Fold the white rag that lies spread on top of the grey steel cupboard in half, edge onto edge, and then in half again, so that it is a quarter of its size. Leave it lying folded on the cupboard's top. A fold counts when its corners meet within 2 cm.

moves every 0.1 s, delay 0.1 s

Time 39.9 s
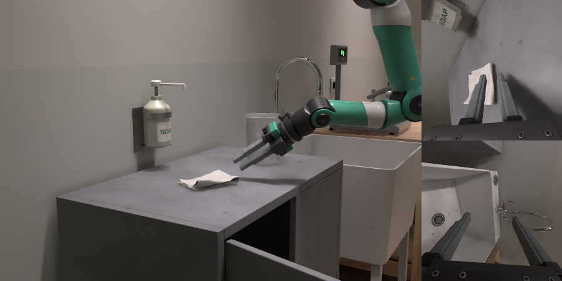C510 R637547668424543549473411536080e677527578 L515568567422558524562568538030e624531560

L486448490512500479540
L479444487512500479536
L475445485511500479500
L479458488508500485500
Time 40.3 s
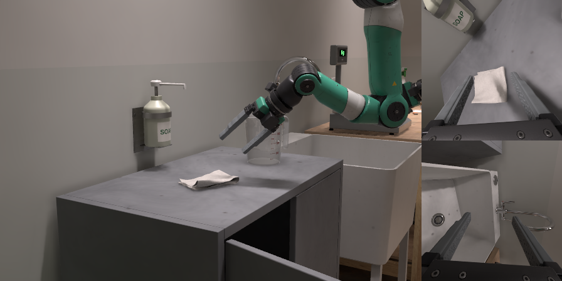C510 R637547668424543549473411536080e677527578 L510553564435569532575549545080e603535558

L487474492504500490500
L495489496
hold
hold
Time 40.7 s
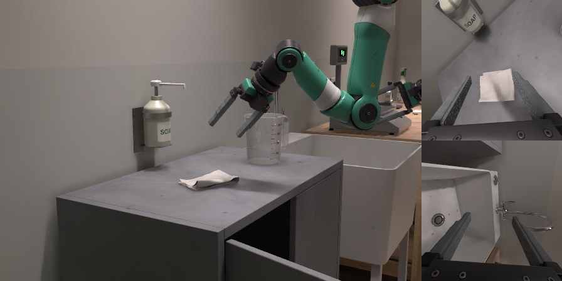C510 R637547668424543549473411536080e677527578 L507546562441573534578541547080e590535554

hold
B500501500
B498505500
B495511500
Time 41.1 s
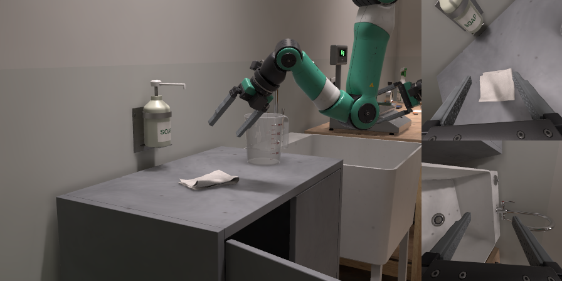C510 R637547668424543549473411536080e677527578 L506546562442573535579541547080e590535554

B492520499
B489529498
B485537498
B482545498
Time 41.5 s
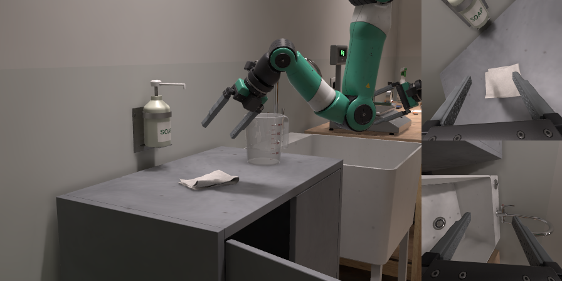C510 R631547659424543549473411536080e670527569 L500546554442573535579541546080e584535545

B479551498
B477557498
B475562497
B474566497
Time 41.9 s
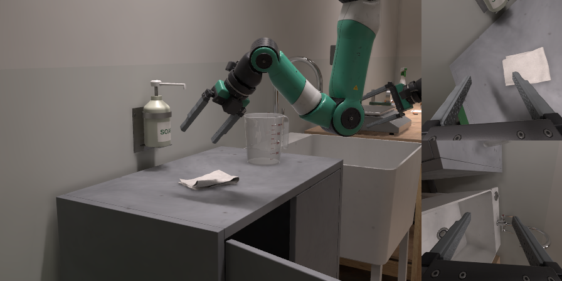C510 R618547639425543550473411536080e657527549 L487546535442573535579541546080e570535526

B473569497
B472571497
B471572497
B471571497
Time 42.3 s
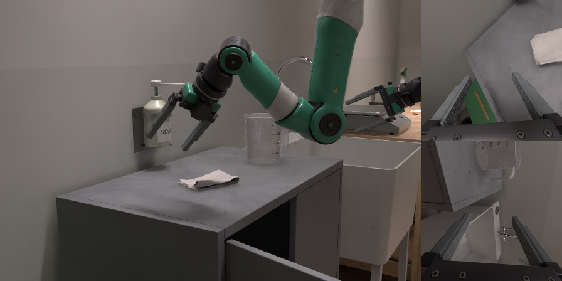C510 R601547614425543551474411537080e640527524 L469546511442573535579541545080e552535501

B472569497
B473567497
B475564497
B476559497
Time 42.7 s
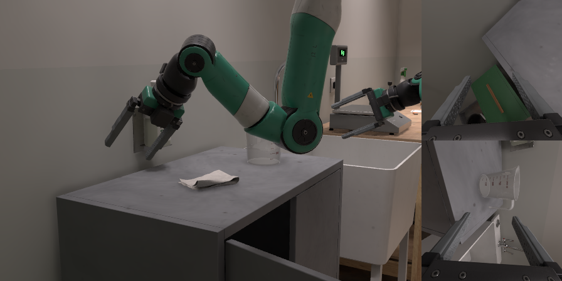C510 R585547590425543551474411537080e623527500 L452546488442573536580541545080e535535478

B479553497
B481547498
B484540498
L500500501 B487532499
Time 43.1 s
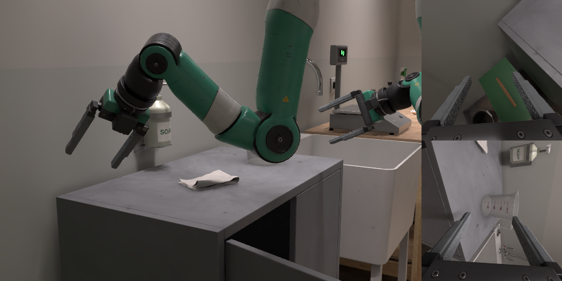C510 R573547573426543552474411537080e611527483 L439546472443573536580541544080e523535461

B490524499
B494515499
hold
hold
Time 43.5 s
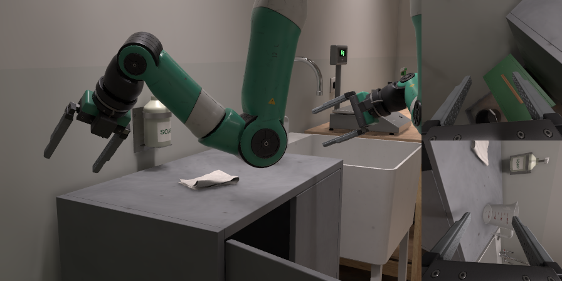C510 R569547567426543552475411537080e606527476 L435546466443573537580541544080e518535455

hold
hold
hold
hold
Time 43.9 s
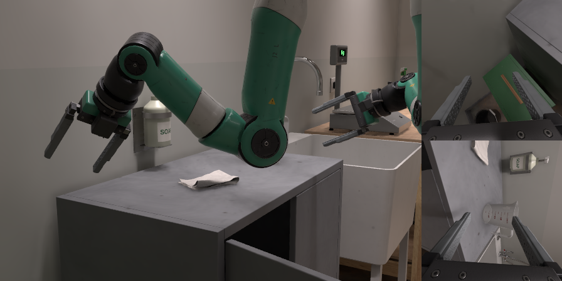C510 R570547568426543552474411537080e606527477 L435546467443573537580541544080e518535456

R492506500494499503493 L511503518499506498493
R484512500487498506500 L522507537498512497500
R477516501481498508500 L532510553497517495500
R475517501479498508500 L536512559497519494493
R472517500478498507493 L537512561497521494500
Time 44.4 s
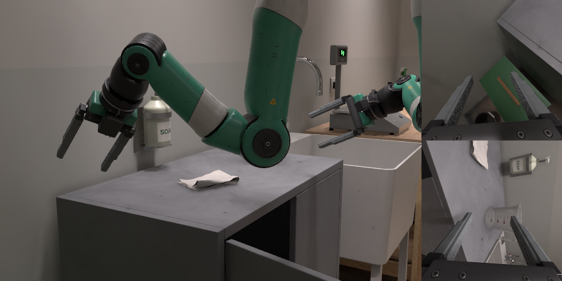C510 R565550568423544546479415547073e611529481 L441548477449576541586539534067e522535457

R470516499477498506500 L538513563497523493493
R468515499477498506493 L538513564497524493500
R466514499477498505500 L537513563497524493493
R464513499477499504493 L534513558497523493500
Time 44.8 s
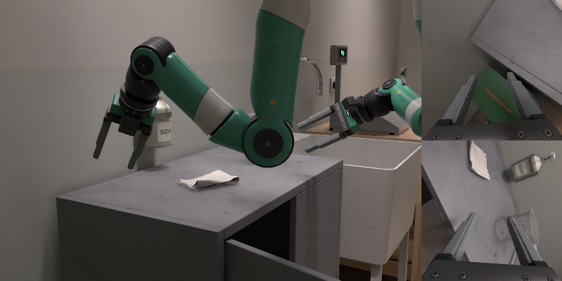C510 R556555568419548533483427566059e616532489 L452552496464580548593534512053e523535459

R462512498476499503500 L532512555497523493493
R459511497476500501493 L530512553497523493500
R456510496475500500500 L530513552497523493493
R453509495476500499493 L528513551497524492500
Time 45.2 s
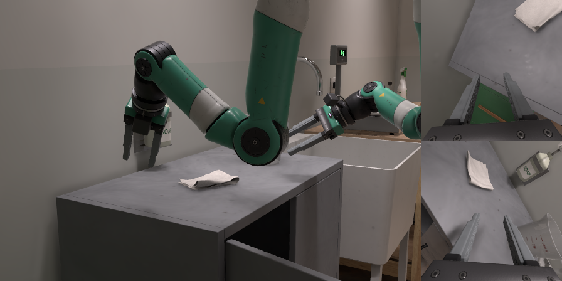C510 R545559567417553520484444582045e616534500 L461556512482584551596527489039e519535462

R451508494476501499500 L527514550497524492493
R447507492476501498493 L525514548497524492500
R443506490477502496500 L524514546497524493493
R438505489477503495493 L523514543497524493500
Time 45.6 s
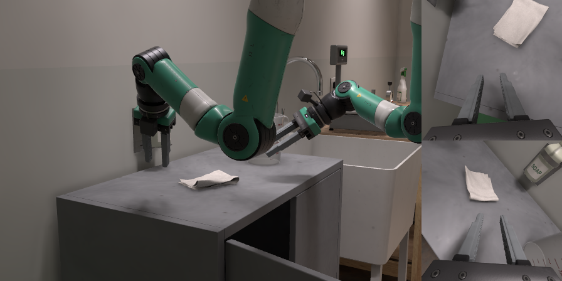C510 R530562565418557507485466593031e611535512 L469560527500587550592519466025e513533468

R434505488479503494500 L520513540497524493493
R432506488481504493493 L518513537497523493500
R431508489483504492500 L516512534497522493493
R432510492486505492493 L514513531497522493500
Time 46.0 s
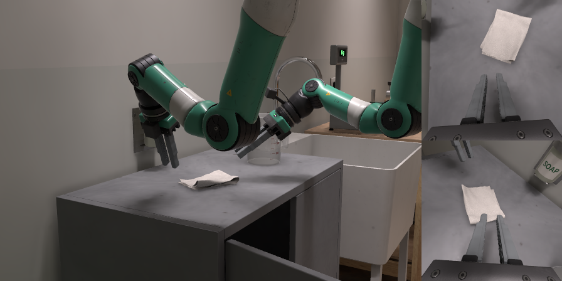C510 R511564562422563497486488598017e599533524 L476564539518588544582511444011e506530477

R433513496489505492500 L513513530497523493497
R435516506494506493496 L512513529497523493500
R441517514498505493500 L510513526497522493497
R457514515501504495497 L507509519498517495500
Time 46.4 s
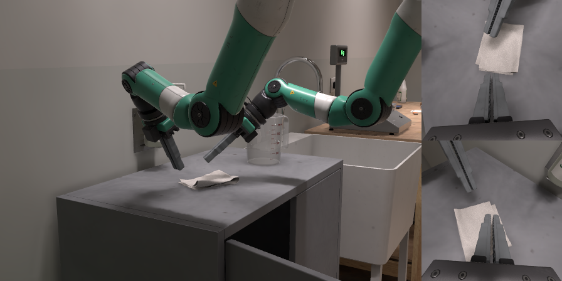C510 R490568561427568493491501600002e583526532 L480568549534587535567504426000e499524487

hold
hold
hold
hold
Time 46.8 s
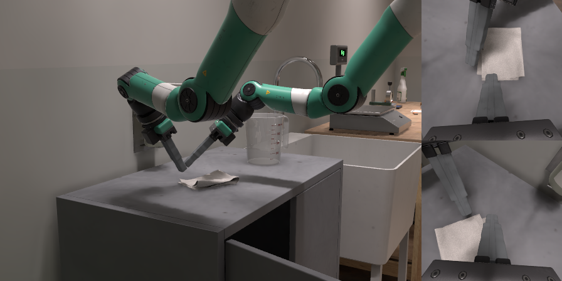C510 R482570564430571496494500600000e576522534 L481570552541587529558500418000e496520491

L500500500
hold
hold
R500500501
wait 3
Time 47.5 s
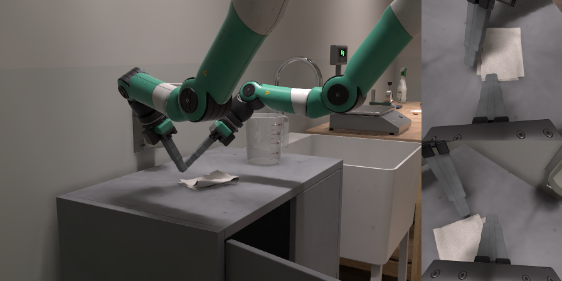C510 R482570565430571496494500600000e576522535 L481570552541587529558500418000e496520491

hold
R501510500 L501509502499504500500
R501519499499501500500 L502518504499507500500
R501525499 L502523504499507500500
R501523499 L502523503
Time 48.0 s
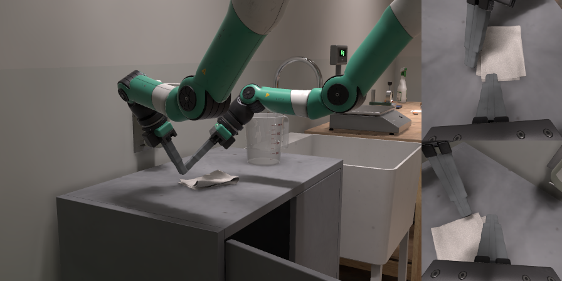C510 R482574565430571496494500600000e576522535 L481574553542587527554500416000e495519493

R500516499 L501516501500502500500
hold
R500504500 L500504500
hold
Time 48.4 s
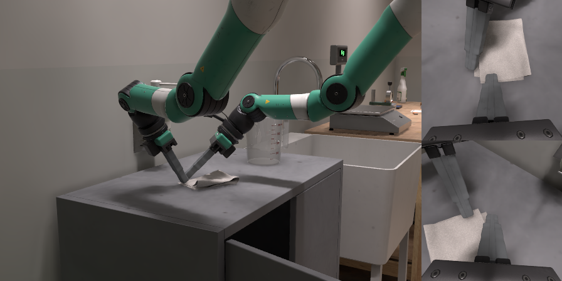C510 R482578564429571496495501600000e576521535 L482578553543587526552499415000e495518493

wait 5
L501500501
hold
hold
hold
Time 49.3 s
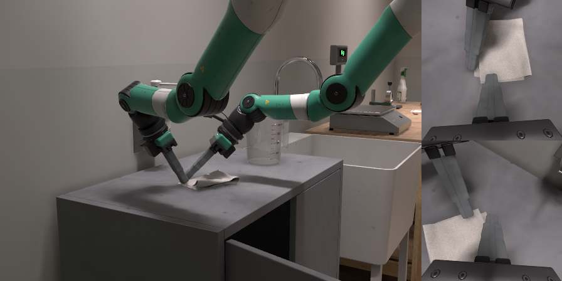C510 R482578564430571496495500600000e576521535 L482578554543587526552500415000e495518493

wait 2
R500501500
R499501500 L500501500
R499502500 L501502501
R498502499
R498502499 L501502501
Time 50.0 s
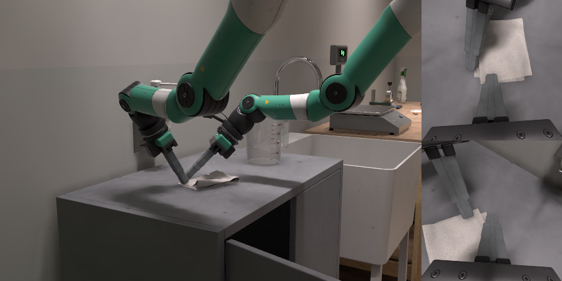C510 R482579564429571496495500600000e575521535 L482579554543587526552499415000e495518494

R498502499
L501502500
hold
L501502501500501500500
L500502502500502500500
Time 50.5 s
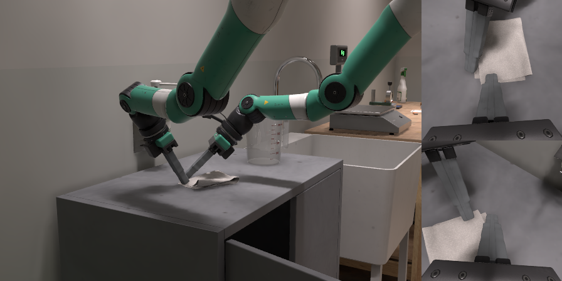C510 R481579564429571496495500600000e575521535 L482579554543587526552500415000e495518494

L500502504500503500500
L499501506500504500500
L499501507500505500500
L499501507500505500500
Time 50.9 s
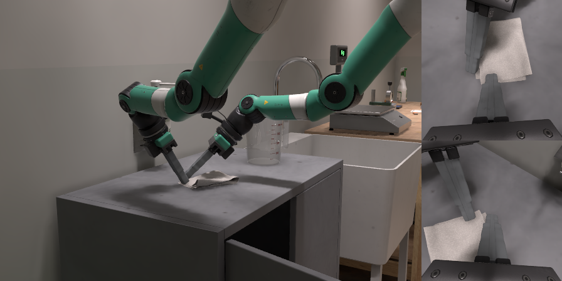C510 R481579564429571496495500600000e575521535 L482579555544587524550499413000e494516496

L499501507500505500500
L499501507500505500500
L499501506500505500500
L499501505
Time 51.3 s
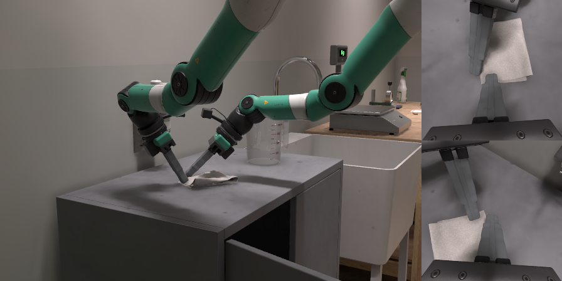C510 R481579564429571496495500600000e575521535 L481579557545586522545499411000e491511500

hold
hold
hold
hold
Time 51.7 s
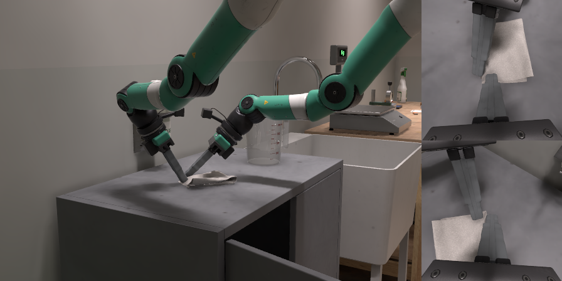C510 R481579564429571496495500600000e575521535 L481579558546586521543499410000e490510501

hold
R499498501
R499494503
R499488506
R500482508 L500500500
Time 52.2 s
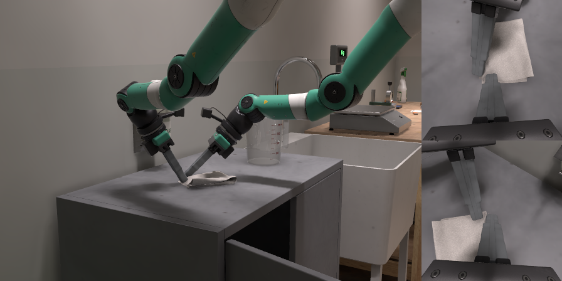C510 R481578565429571496495501600000e575520536 L481579558546586521543499410000e490510501

R504479508 L500496500
R508480508 L500492499
R511483507 L499484495
R511486506 L498479490
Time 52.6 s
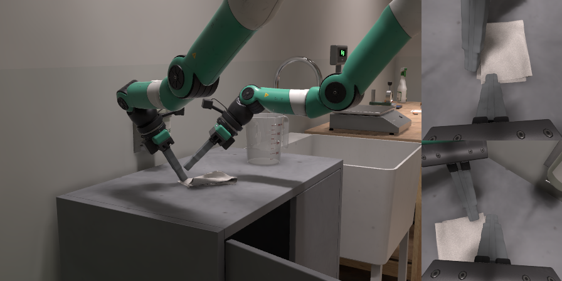C510 R483572567430571496495500600000e576521536 L481577558545587521543499410000e491510500

R509490505 L496477484500495500500
R507494503 L496478481500490500500
L497485484500490500500
R502498501 L499491489
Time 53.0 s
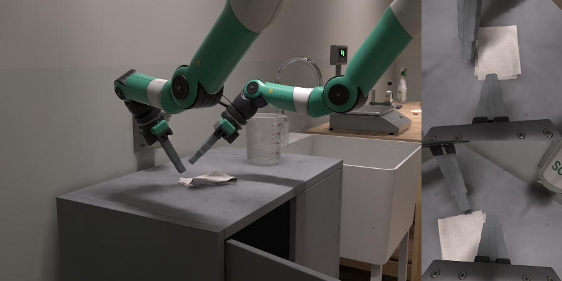C510 R485569569430571496495500600000e578522536 L480570553544587524549500413000e493516494

hold
L500499498
hold
hold
R490503489501492499500 L504505500501501497500
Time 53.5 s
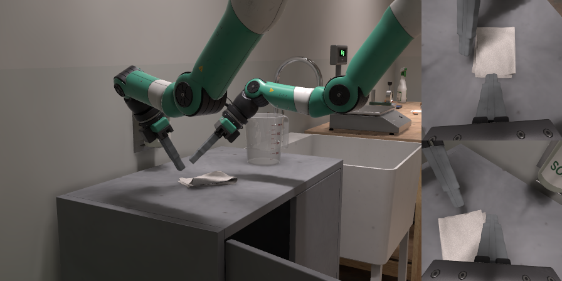C510 R485569569430571496495500600000e578522536 L480569552543587525551500414000e494518493

R480507479501484498500 L507510500503503495500
R476513475501477496500 L509516500504504493500
R480519479501475496500 L507520499505505492500
R488522487501480497500 L505521500504504494500
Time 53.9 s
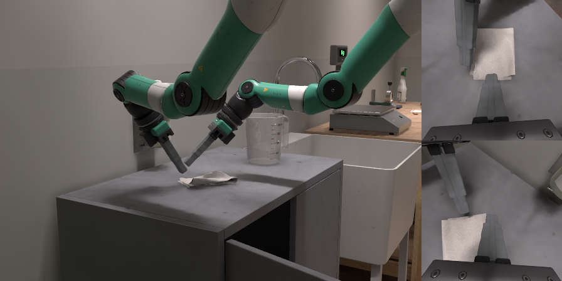C510 R480571564433573486480500598000e570515540 L482572552548584526549499413000e493517493

R495523493 L503520500
R499517497 L501515500
hold
hold
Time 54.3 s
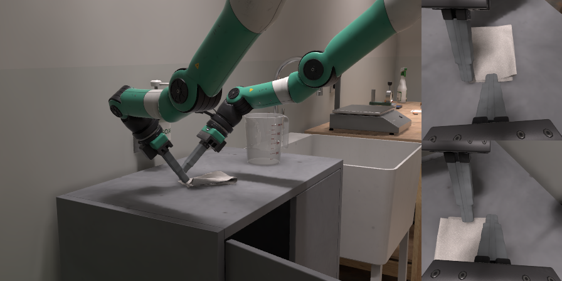C510 R478577561436574477466500594000e563506545 L483578552552581527546500411000e491516494

hold
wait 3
R500501500 L501501500
hold
R499502500
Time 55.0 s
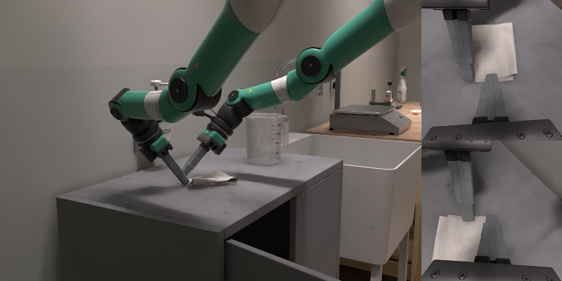C510 R478578561436574478466500594000e563506545 L483579552552581527546500411000e491516494

L501502501
R499502499
R499502499 L501501500
L501501500
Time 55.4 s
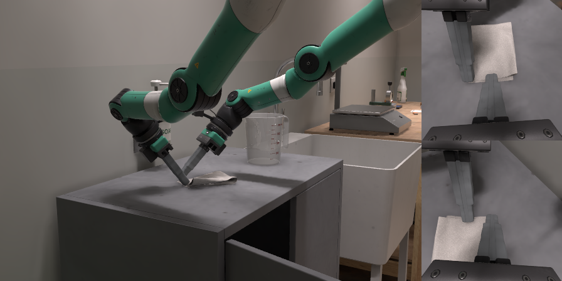C510 R478579561436574478466500594000e562504546 L483579552552581527546500411000e491516494

hold
R501501501500501500500
R501501502500502500500
R501501504500504501500
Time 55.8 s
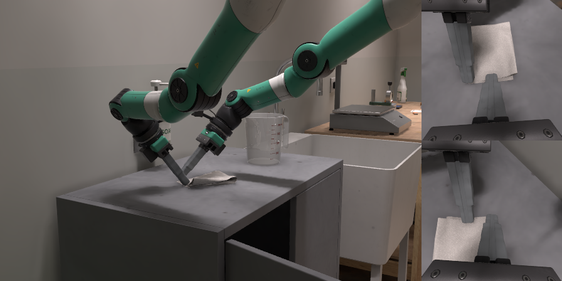C510 R478579561436574478467500594000e562504546 L483579552552581527546500411000e491516494

R500502505500505502500
R500502506499506503500 L501502500
R500502506499506503500
R501502506
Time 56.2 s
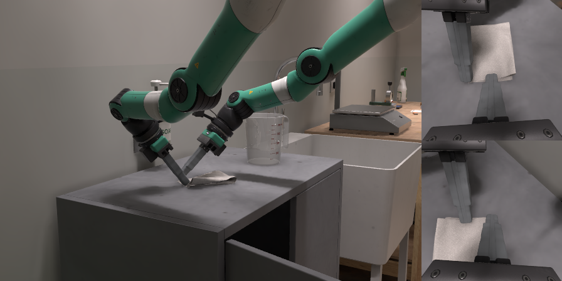C510 R477579562434572480471500596000e564507545 L483579552552581527546500411000e491516494

R501502505500504502500
hold
hold
L501501499
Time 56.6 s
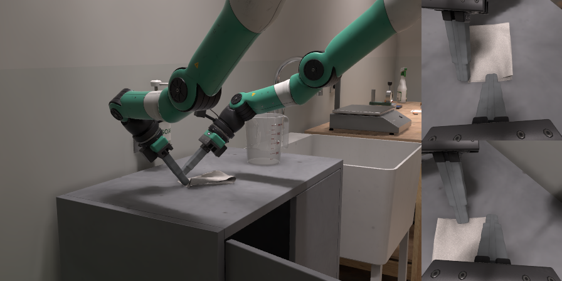C510 R477578564431570482475500597000e565509544 L483579552552581527546500411000e491516494

hold
hold
hold
L500497499
L498492498
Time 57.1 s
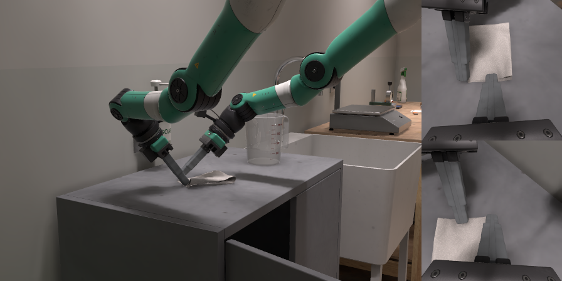C510 R477578564431570482475500597000e565509544 L483579552552581527546500411000e491516494

R501497500 L495483497498497502500
R502491500 L493476497497494503500
R507481501500503499500 L492473497497492504500
R512471503500505500540 L491473497497491505540
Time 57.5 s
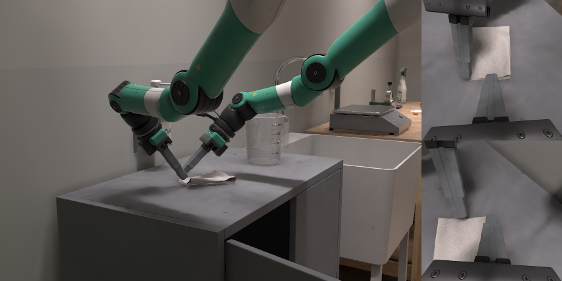C510 R478577564431571483475500597000e567511543 L481573551549583528550499413000e493518492

R521464504500508500500 L490472498497491505500
R530459503500509500540 L489470499496491505540
R538459501500510499540 L488469500496491505540
R542461499500510499540 L486468502496491505540
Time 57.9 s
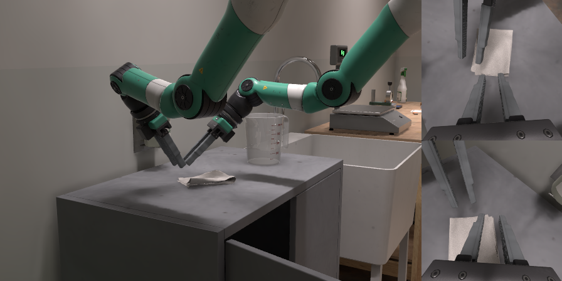C510 R485565565430571489484499599042e577521537 L478564551542586529558500419038e494519491

R545464496500509499538 L488473502497492504540
R547467495499508500500 L492482501498495503528
R539474495499506500500
R527484496
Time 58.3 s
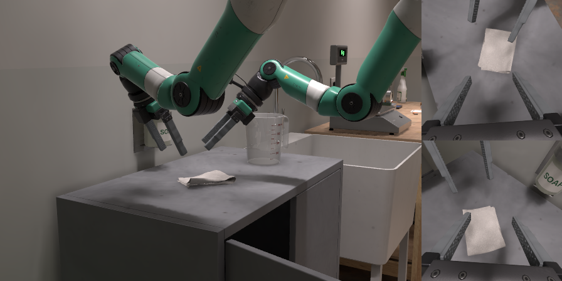C510 R498555564430571495493500600080e587528531 L475557551536588530563500423080e493518492

hold
hold
R501500500500500500500
R500500500
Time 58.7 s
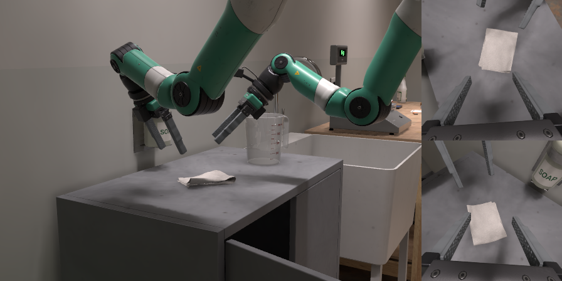C510 R502553563430571496494500600080e589529530 L475557551536588529563500423080e493518492

hold
hold
hold
hold
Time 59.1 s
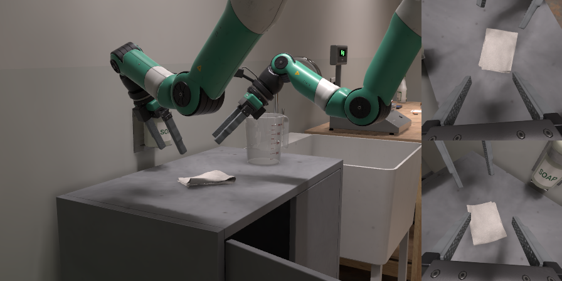C510 R502553563430571496494500600080e589529530 L475557551536588529563500423080e493518492

hold
hold
hold
hold
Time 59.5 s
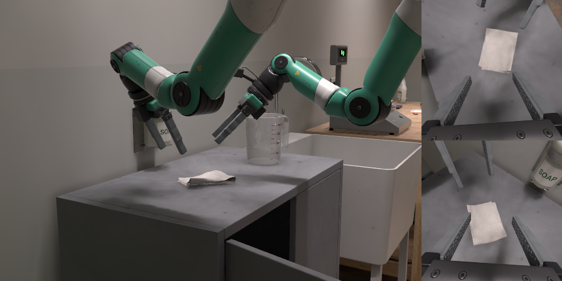C510 R502553563430571496494500600080e589529530 L475557551536588529563500423080e493518492

done
